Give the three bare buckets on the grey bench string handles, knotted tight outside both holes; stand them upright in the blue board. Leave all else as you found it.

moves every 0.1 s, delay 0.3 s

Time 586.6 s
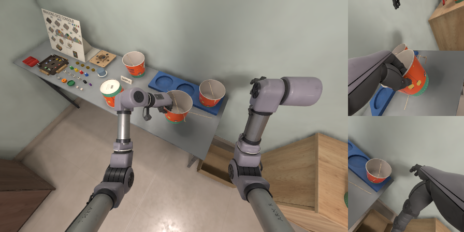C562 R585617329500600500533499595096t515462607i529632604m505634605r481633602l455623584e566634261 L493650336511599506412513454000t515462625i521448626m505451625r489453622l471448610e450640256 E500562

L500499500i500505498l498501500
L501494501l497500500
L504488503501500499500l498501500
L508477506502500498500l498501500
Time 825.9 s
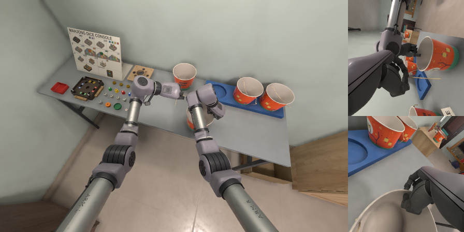C562 R560671340487599502598513487000t516537609i521549609m505544567r488541560l473539554e539625261 L510643354546572552413525543000t514458609i521451610m505455562r488457556l472460551e454621266 E500562

Rt500499500i500501500
Rt500499500i500502500
Rt500497500i500503500
Rt501493499i501508500m500500502r500499502l500500502
Rt500491501i501512501m500499506r500499504l500499504
Rt500491500i501512501m500500503r500499505l500499504
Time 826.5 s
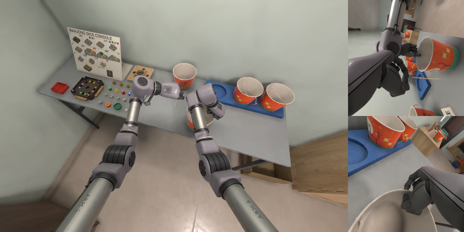C562 R560671340487599502598513487000t515536609i521551609m505544566r488542559l473539553e539625261 L510643354546572552413525543000t514458609i521451610m505455562r488457556l472460551e454621266 E500562

Rt500496500m500500504r500499504l500499504
Rt500499499m500500505r500499503
Rt500502500m500500505
Ri500501500m500501506
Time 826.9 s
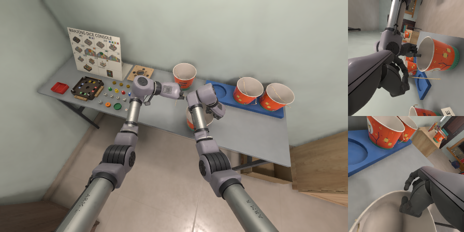C562 R560671340487599502598513487010t516527609i522562610m505543569r489541563l473538557e539625261 L510643354546572552413525543000t514458609i521451610m505455562r488457556l472460551e454621266 E500562

Rm500501506r500500501
Rm500500501
hold
R500497500500497500500
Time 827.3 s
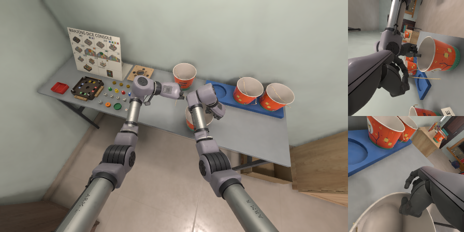C562 R560671340487599501598513487012t516527609i523565610m505544575r489540565l473538559e539625261 L510643354546572552413525543000t514458609i521451610m505455562r488457556l472460551e454621266 E500562

R500492500500493500500m500500499
R500483500500486500500
R500474500500480500500
R500468501500475500500
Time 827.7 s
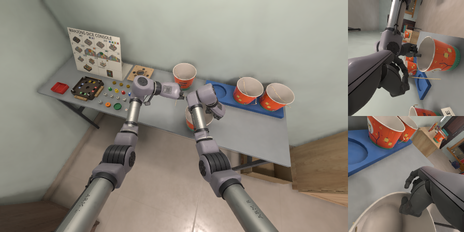C562 R560671340487599501599513489012t516528609i523566610m505544575r489540566l473538559e539625260 L510643354546572552413525543000t514458609i521451610m505455562r488457556l472460551e454621266 E500562

R500468501500474500500
R500473500500479500500
R500482500500485500500
R499492500500492500500
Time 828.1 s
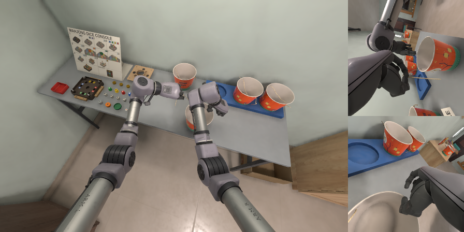C562 R560659340488599497597513520012t516528609i523566610m505544575r489540566l473538559e537628257 L510643354546572552413525543000t514458609i521451610m505455562r488457556l472460551e454621266 E500562

R499497500
hold
hold
hold
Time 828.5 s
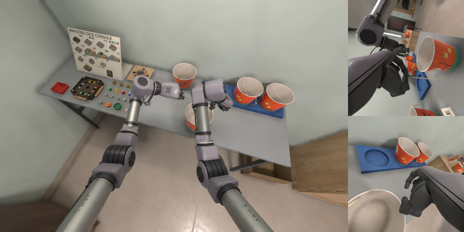C562 R560653340488599495592513538012t516528609i523566610m505544575r489540566l473538559e537629256 L510643354546572552413525543000t514458609i521451610m505455562r488457556l472460551e454621266 E500562

B499493498
B498479494
B497463489
B496452486
B495448485
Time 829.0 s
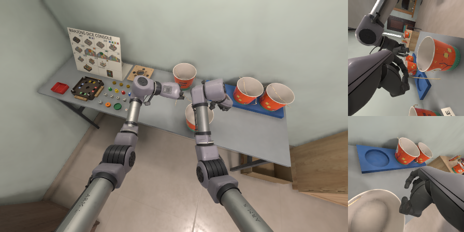C562 R560652340488599495592513538012t516528609i523566610m505544575r489540566l473538559e538629256 L510643354546572552413525543000t514458609i521451610m505455562r488457556l472460551e455621266 E500562

B496454486
B497466489
B498482495
hold
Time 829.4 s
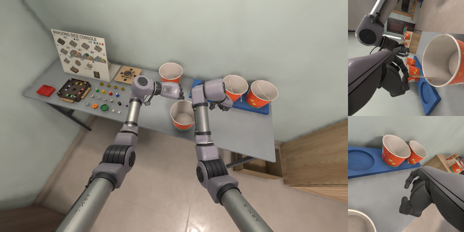C562 R562654343488599496592512537012t516528609i523566610m505544575r489540566l473538559e538630260 L512644358547572552414525543000t514458609i521451610m505455562r488457556l472460551e455622271 E500562

R496501500
hold
hold
hold
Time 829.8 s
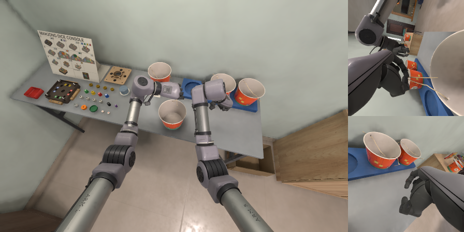C562 R557654346488599495592513538012t516528609i523566610m505544575r489540566l473538559e534630263 L507645361547572552413525543000t514458609i521451610m505455562r488457556l472460551e451622273 E500562

hold
hold
hold
hold
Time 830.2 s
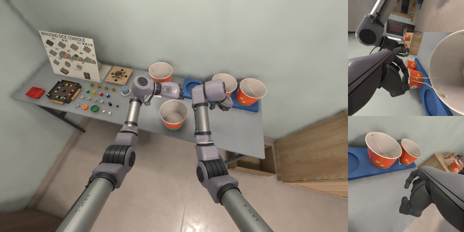C563 R554652338488599496592513537012t516528609i523566610m505544575r489540566l473538559e530628255 L504643353547572551414525544000t514458609i521451610m505455562r488457556l472460551e447620266 E500562

hold
hold
hold
hold
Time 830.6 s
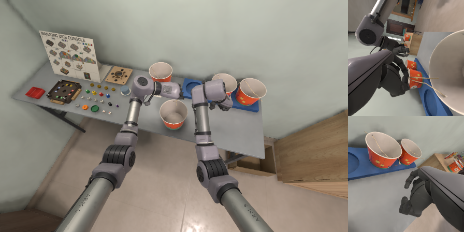C563 R554652338488599496592513537012t516528609i523566610m505544575r489540566l473538559e530628255 L504642353547572552414525544000t514458609i521451610m505455562r488457556l472460551e447620266 E500562

hold
hold
hold
hold
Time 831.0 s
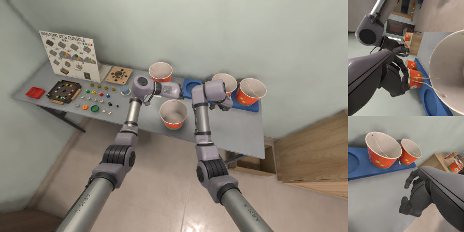C563 R554652338488599496592513537012t516528609i523566610m505544575r489540566l473538559e530628255 L504642353547572552414525544000t514458609i521451610m505455562r488457556l472460551e447620266 E500562

hold
hold
R497503499499494502500t500501500i500498500 L499499499497499499500
R494506499497487504500t500505500i500495500 L499498497494497499500
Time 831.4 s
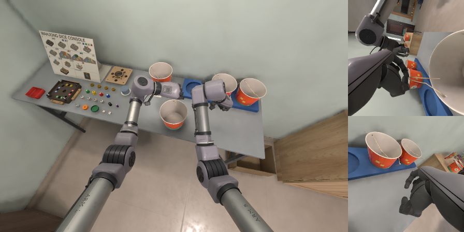C563 R554652338488599496592513537012t516528609i523566610m505544575r489540566l473538559e530628255 L504642353547572552414525544000t514458609i521451610m505455562r488457556l472460551e447620266 E500562

R488511498494476508500t500502499i500498499m500500499r500500499 L498497495489495497500
R483515497491466511500t500504498i500496498m500500497r500500497l500500498 L497497493485493496500
R479517496491458513500t499500500i500498500m500499500r500501500l500500501 L495495492482492495500
R478516495494456514500t500498500i500499500m500500501r500500501l500500501 L495495491481491495500
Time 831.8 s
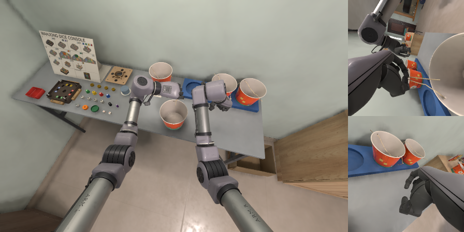C563 R552654338485598491586518548008t516530609i522563610m505544575r489540566l473538559e531629254 L504642352546574548413529540000t514458609i521451610m505455562r488457556l472460551e447620266 E500562

R477513495498454514500t500501500i500498500m500500499r500501500l500500499 L495495491480491495500
R478509495501454513500t500501500i500500501m500500501r500500501l500500501 L496496491480492495500
R477506495505453513500t500502500i500499500m500500499r500499500l500499500 L496495492480492495500
R478503495508455513500i500501501m500500501r500499501l500500501 L496496492480492495500
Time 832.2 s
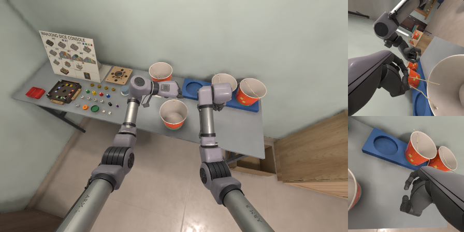C563 R544660336480593470546536581006t515531608i522561609m505543574r489540565l473538559e534631253 L502640349547581535412541522000t514458609i521451610m505455562r488457556l472460551e446622265 E500562

R479501495512456513500 L495496491480492495500
R479499496515457513500 L495496491480492495500
R479495496518458513500 L495496491481492495500
R479492496520459513500 L496496491481492495500
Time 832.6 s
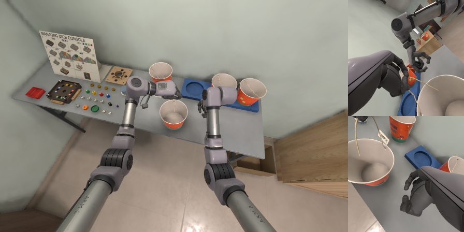C563 R535662333486592464478533592005t515532608i522560609m505544573r489540566l473537559e538632252 L501639345550585516414551497000t514458609i521451610m505455562r488457556l472460551e444623263 E500562

R479490496524460514500 L496496491481492495500
R480487496526463515500 L496496492483493496500
R480484495528465515500 L497497494487495497500
R480482495530467515500 L498499497491497498500
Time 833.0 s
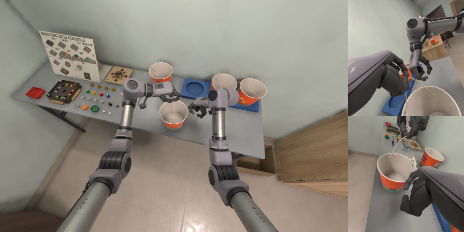C563 R525661332487597480423503564005t516532608i522561610m505544574r489540566l473538559e543634251 L499637340555584498419552472000t514458609i521451610m505455562r488457556l472460551e442626261 E500562

R481480495531470516500 L499500498495499499500
R482480496529474516500 L499500499
R487484497522480512500
R491489498515487508500
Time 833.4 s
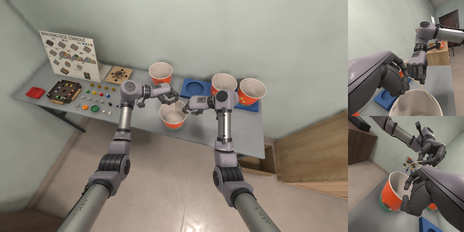C563 R516654332470595510406469511005t516532608i522561610m505544574r489540566l473538559e547635250 L498636337559579486425548455000t514458609i521451610m505455562r488457556l472460551e441628260 E500562

R496495499507494504500
hold
hold
hold
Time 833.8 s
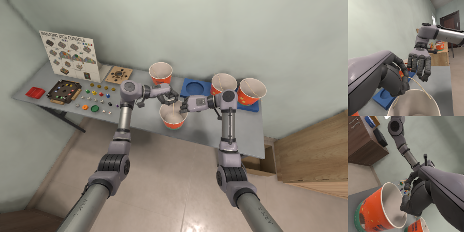C563 R509647331449581528415456471005t516532608i522561610m505544574r489540566l473538559e550635250 L497635337560579485425548455000t514458609i521451610m505455562r488457556l472460551e441628260 E500562

hold
R497498499502501503500
R492495497504503506500
R485491494507506512500
